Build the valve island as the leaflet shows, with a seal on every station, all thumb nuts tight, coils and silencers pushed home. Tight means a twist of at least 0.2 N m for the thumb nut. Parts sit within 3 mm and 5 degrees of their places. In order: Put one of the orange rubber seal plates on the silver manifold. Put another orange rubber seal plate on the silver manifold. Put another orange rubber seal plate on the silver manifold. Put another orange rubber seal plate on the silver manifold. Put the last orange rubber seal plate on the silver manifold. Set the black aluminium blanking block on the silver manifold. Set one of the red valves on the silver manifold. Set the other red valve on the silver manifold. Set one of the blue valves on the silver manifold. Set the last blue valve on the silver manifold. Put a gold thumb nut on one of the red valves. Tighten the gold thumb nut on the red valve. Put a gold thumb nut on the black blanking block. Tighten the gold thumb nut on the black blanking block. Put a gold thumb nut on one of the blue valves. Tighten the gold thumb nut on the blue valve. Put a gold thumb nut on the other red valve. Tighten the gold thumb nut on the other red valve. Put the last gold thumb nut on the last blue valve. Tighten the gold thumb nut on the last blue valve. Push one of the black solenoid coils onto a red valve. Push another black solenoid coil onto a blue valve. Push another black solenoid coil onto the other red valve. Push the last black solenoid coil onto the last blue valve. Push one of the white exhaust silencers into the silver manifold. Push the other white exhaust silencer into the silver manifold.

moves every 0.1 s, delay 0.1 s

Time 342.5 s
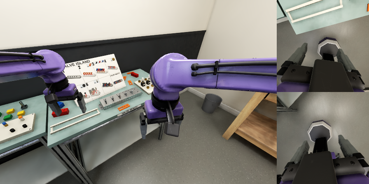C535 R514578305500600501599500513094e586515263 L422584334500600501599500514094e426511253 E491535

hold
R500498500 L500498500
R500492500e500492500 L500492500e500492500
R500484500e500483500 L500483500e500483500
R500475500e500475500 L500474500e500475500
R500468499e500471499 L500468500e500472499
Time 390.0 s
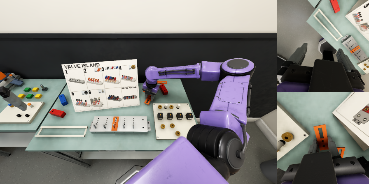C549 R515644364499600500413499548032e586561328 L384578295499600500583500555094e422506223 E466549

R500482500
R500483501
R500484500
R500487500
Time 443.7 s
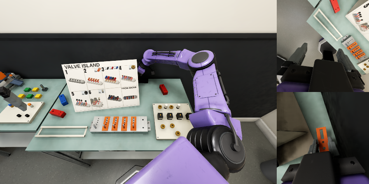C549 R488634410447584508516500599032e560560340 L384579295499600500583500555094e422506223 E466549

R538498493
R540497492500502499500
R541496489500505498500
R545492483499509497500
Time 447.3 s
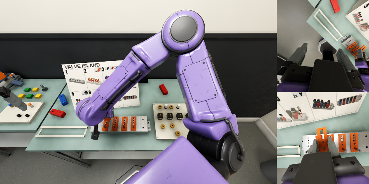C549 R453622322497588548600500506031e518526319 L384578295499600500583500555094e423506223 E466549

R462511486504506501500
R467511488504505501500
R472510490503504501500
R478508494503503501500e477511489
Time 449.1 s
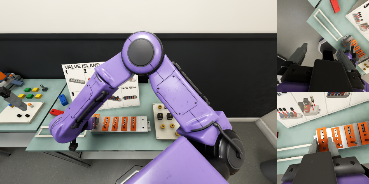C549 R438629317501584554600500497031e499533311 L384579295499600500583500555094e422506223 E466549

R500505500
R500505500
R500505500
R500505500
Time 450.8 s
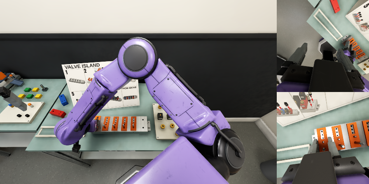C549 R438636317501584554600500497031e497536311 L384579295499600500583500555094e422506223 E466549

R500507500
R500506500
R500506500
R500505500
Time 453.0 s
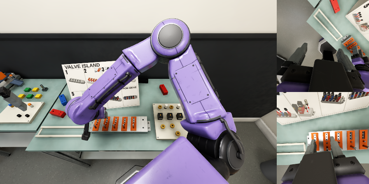C549 R452623323496593537599499513044e527531326 L384579295499600500583500555094e422506223 E466549

R565495528487489497500
R562497527487489497500e586526516
R559499526488489497500
R556501526490488497500
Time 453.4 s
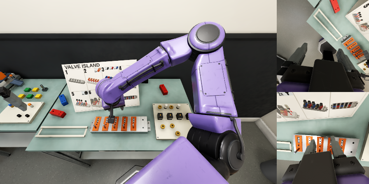C549 R472621332494597523597500525047e555538333 L384579295499600500583500555094e422506223 E466549

R555502527493487496505e567533495
R556502528494486496500
R558502529495486496500
R559502531495486496497
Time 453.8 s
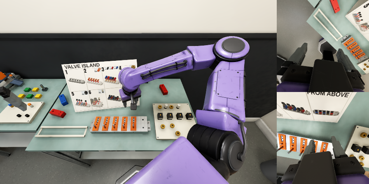C549 R490621341494599513592500539052e577548330 L384578295499600500583500555094e422506223 E466549

R558502532496486496500
R554502533496486496500
R550502533496486496500
R543502534496486496500
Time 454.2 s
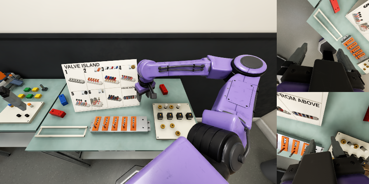C549 R508621351496600508585500553049e592560323 L384578295499600500583500555094e422506223 E466549

R537503536496486496500
R527503538496485496500
R519504536496485496500
R510502527498489497500
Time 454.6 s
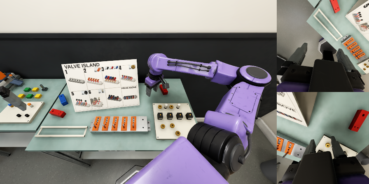C549 R518622361498600503576500565049e595564321 L384578295499600500583500555094e422506223 E466549

hold
hold
hold
hold
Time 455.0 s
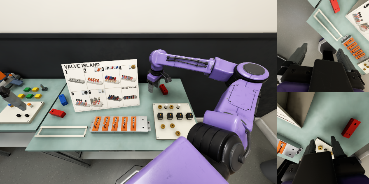C549 R520622367500600501570499572049e593562323 L384578295499600500583500555094e423506223 E466549

hold
R500502515500494500500
R500503530500487500500
R499506542500481500500e480491515
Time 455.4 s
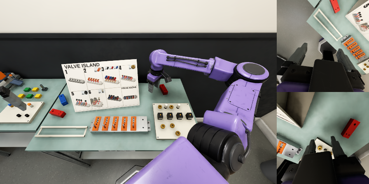C549 R520622368500600501569499573049e592562323 L384578295499600500583500555094e422506223 E466549

R498508546500479500500
R497509548500479500500
R495509549501479501500
R494509548501478501500
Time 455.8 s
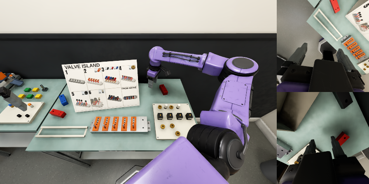C549 R520626384500600500549500587049e582558330 L384579295499600500583500555094e422506223 E466549

R493509546501478501500
R493510542501478500500
R493511537501479500500
R491512532501483500500
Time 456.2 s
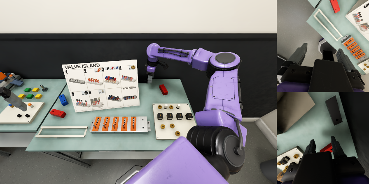C549 R518629398499600500527500596049e571558336 L384579295499600500583500555094e422506223 E466549

R488513527501488500500
R483514524501492500500
R479515521501494500500
R479516517501495500500
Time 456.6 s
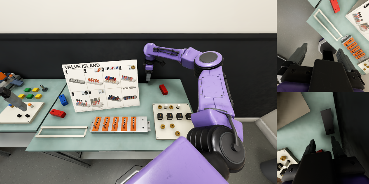C549 R513633407500600500514500599049e560561340 L384579295499600500583500555094e422506223 E466549

R481516514501495501500
R487516509501496501500e482514504
R493517505501497500500 Le500501500
R498518502
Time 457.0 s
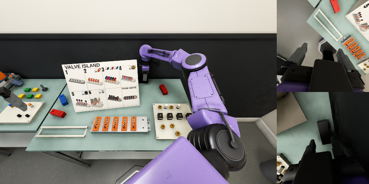C549 R508638411499600500508500600049e553565341 L384578295499600500583500555094e423506223 E466549

R499518501
R500518501
R500516501
R500514500
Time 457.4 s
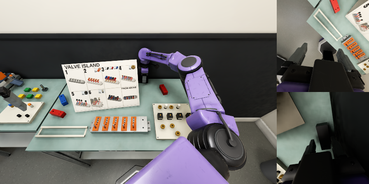C549 R508644412500600500507500600049e551567342 L384579295499600500583500555094e422506223 E466549

R500510500
hold
R500503500
hold
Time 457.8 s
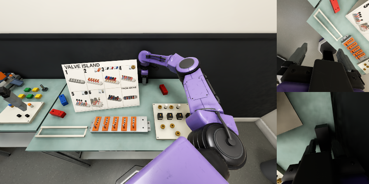C549 R508647412500600501507499600049e550568342 L384579295499600500583500555094e422506223 E466549

hold
hold
R500500499500500500492
Re503503500
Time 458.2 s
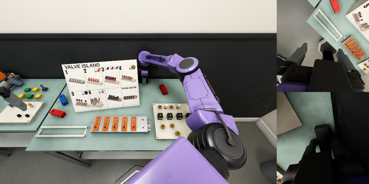C549 R508648412500600501507499600041e550568342 L384579295499600500583500555094e422506223 E466549

R500499500500500500492
hold
R500499500500500500492
R500500500
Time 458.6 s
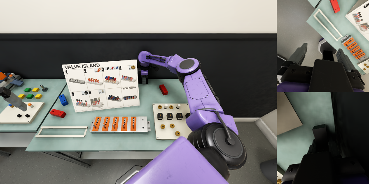C549 R508648412500600501507499600032e551569342 L384579295499600500583500555094e422506223 E466549

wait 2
R500498500500500500492
R500495500
R501489499
R501484497
R503479495500502501500
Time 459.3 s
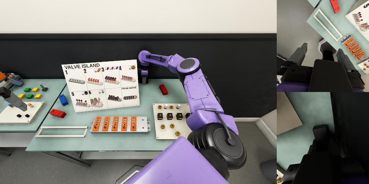C549 R508645411500600501507499600032e552568342 L384579295499600500583500555094e422506223 E466549

R506475493500504500500
R515470488500506500500
R523467483500508500500
R527467477500509500500
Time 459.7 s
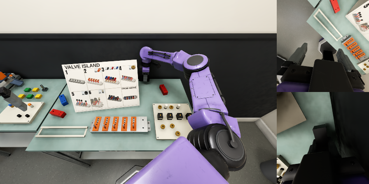C549 R512637408500600501513499599032e559562340 L384579295499600500583500555094e423506223 E466549

R525471473499511500500
R520475469499515500500e540491484
R513480466499519500500
R509482461499521500500
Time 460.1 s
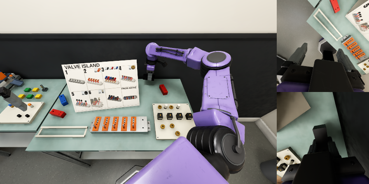C549 R519628399499600501528499596032e573558335 L384579295499600500583500555094e422506223 E466549

R507484457499522500500
R506485453499523500500
R505487450499523500500
R504488449499523500500
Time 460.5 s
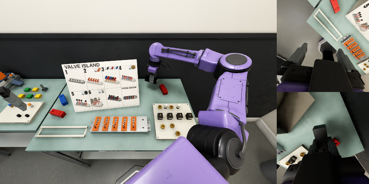C549 R521623386500600502551499586032e584557329 L384578295499600500583500555094e422506223 E466549

R502490449499523500500
R501492451499523500500
R500495452499522500500
R496498453499521500500
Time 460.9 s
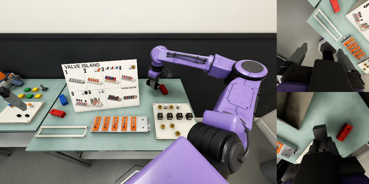C549 R522621370500600501571499571032e593561323 L384578295499600500583500555094e422506223 E466549

R491499453499520500500
R482500453500519500500
R474500452500518500500e495495504
R465500451500517500500
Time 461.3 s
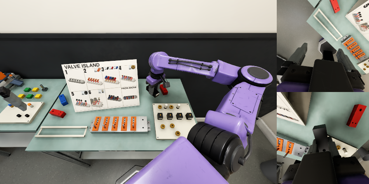C549 R517621355500600502584499554032e595563321 L384578295499600500583500555094e422506223 E466549

R460501450499517500500
R455501450499518500500
R451501451499518501500
R449502453499518501500
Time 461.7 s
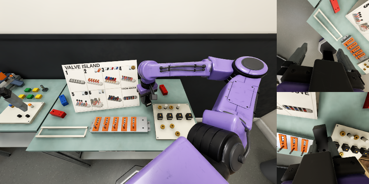C549 R506622341501600501592499538032e589557325 L384579295499600500583500555094e422506223 E466549

R448503454500517501500e442462516
R450503457500517501500
R453504460500517501500
R460504466499517501500e448477505
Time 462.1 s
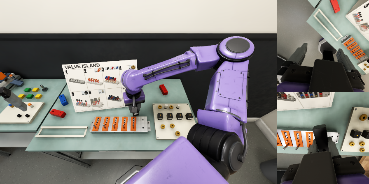C549 R488622326501600502598499518032e567541331 L384579295499600500583500555094e423506223 E466549

R467506471499516501500
R475509478499513501500
R482511483500510501500
R488511488500507501500
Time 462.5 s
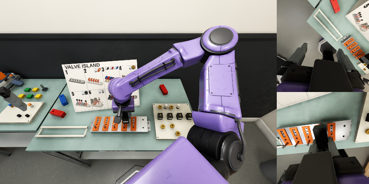C549 R479625318501600501600499502032e554536332 L384579295499600500583500555094e423506223 E466549

R492509492500505500500
R495505496
hold
hold
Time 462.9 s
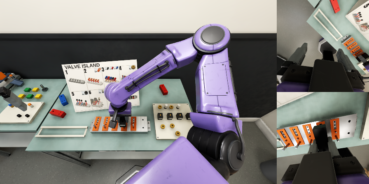C549 R477628316501600501600499498032e550536332 L384579295499600500583500555094e423506223 E466549

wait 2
R501500499
R501501499
R501502499
R501503500
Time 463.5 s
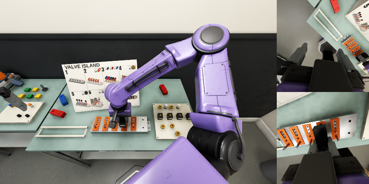C549 R477628316501600501600499498032e550536332 L384579295499600500583500555094e422506223 E466549

R501503500
R500503499e501505502
R500503499
R500504499
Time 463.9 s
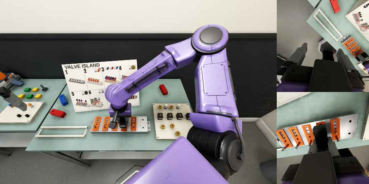C549 R477629316501600501600499498032e549536332 L384579295499600500583500555094e422506223 E466549

R500503500
R500503500
hold
hold
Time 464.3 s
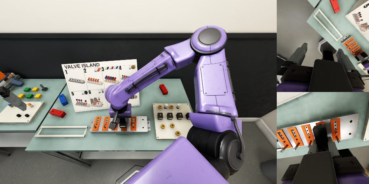C549 R477630316501600501600499498032e549537333 L384578295499600500583500555094e423506223 E466549

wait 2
R500501499
R500503499
R500506500
R500508500
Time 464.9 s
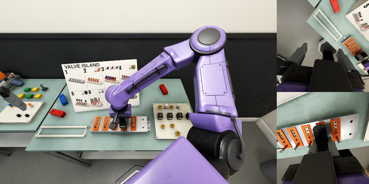C549 R477631316501600501600499498032e549537333 L384578295499600500583500555094e422506223 E466549

R500510500
R500510500
R500509499
R500509499
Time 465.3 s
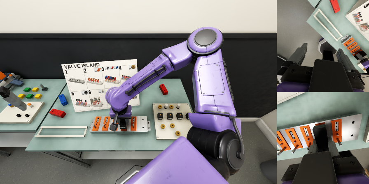C549 R477634316501600501600499498032e547538334 L384578295499600500583500555094e423506223 E466549

R500508500
R500507500
R500505500
R500505500
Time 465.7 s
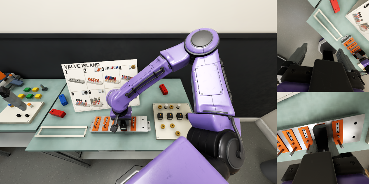C549 R477637316501600501600499498032e546539334 L384578295499600500583500555094e423506223 E466549

R500505500
R500504499
R500503500
hold
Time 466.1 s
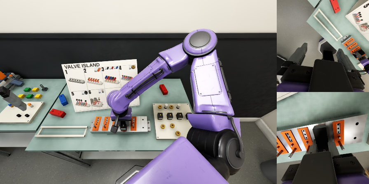C549 R477638316501600501600499498032e545540335 L384578295499600500583500555094e422506223 E466549

R500503500
R500504500500500500514
R500504500500500500508
hold
hold
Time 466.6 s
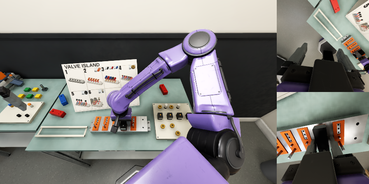C549 R477639316501600501600499498040e545540335 L384578295499600500583500555094e422506223 E466549

hold
hold
hold
R500489500e506498500
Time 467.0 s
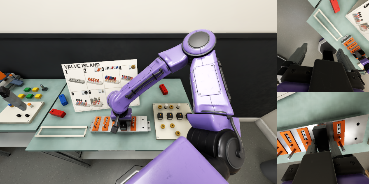C549 R477639316501600501600499498040e545540335 L384578295499600500583500555094e422506223 E466549

R499479500
R500471501
R501470502500499500505
R506475506500498500500
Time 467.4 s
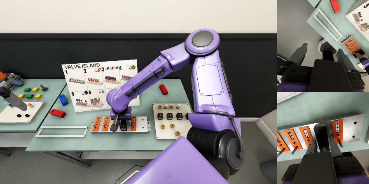C549 R477633316501600501600499498041e548538333 L384579295499600500583500555094e422506223 E466549

R513483511500497500500e525500497
R522490518500497500500
R530494525500496500500
R538495531500496500500e551517496
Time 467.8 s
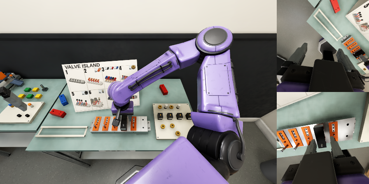C549 R482628320500600501600500501045e558538332 L384579295500600500583500555094e423506223 E466549

R543495535500496500500
R548496540500496499500e561529488
R551497543500496499505
R552498545500496499500
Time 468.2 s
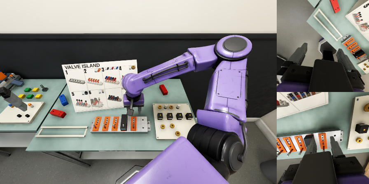C549 R493626330500600501600500505045e573544330 L384579295499600500583500555094e422506223 E466549

R552498546500496499500
R551499546500496499500
R548501545501496499500
R544502544501496499500
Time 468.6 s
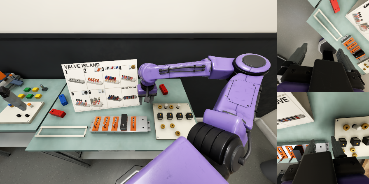C549 R510625344499600500600501509050e590556324 L384578295499600500583500555094e422506223 E466549

R541503543501496499503
R541504545500496499500
R542506547500496498495
R542507549500496498500
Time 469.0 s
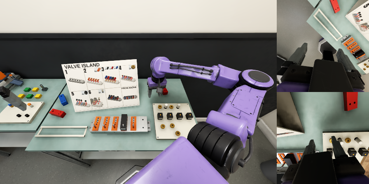C549 R523626358499600501599501514053e598568318 L384578295499600500583500555094e422506223 E466549

R540509549501496499500
R537511548501496499500
R533513545501496499500
R527514540501496499500
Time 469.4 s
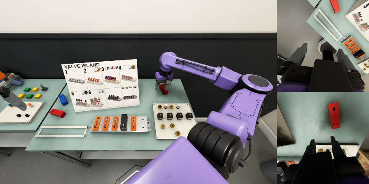C549 R537629375500600500598500519048e599570318 L384578295499600500583500555094e422506223 E466549

R521514535501496499500
R513517528
R505519522501498500500
R501522515
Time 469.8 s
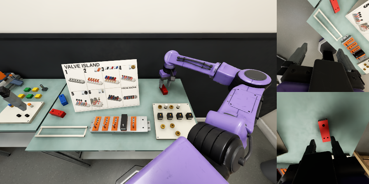C549 R544634386500600500597500523048e595565321 L384578295499600500583500555094e422506223 E466549

R499523510e490497509
R499523506
R500522503
R500519501
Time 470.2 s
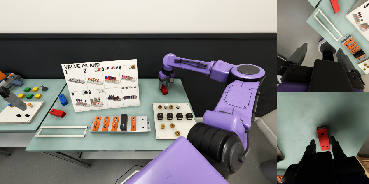C549 R544641389500600500597500524048e592564324 L384578295499600500583500555094e423506223 E466549

R500516500
R500511500
R500508500
hold
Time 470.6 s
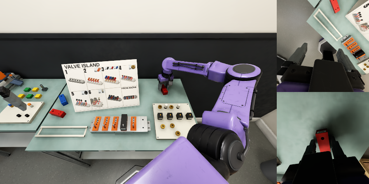C549 R544646389500600501597500524048e591564325 L384578295499600500583500555094e422506223 E466549

hold
hold
hold
R500500499500500500492
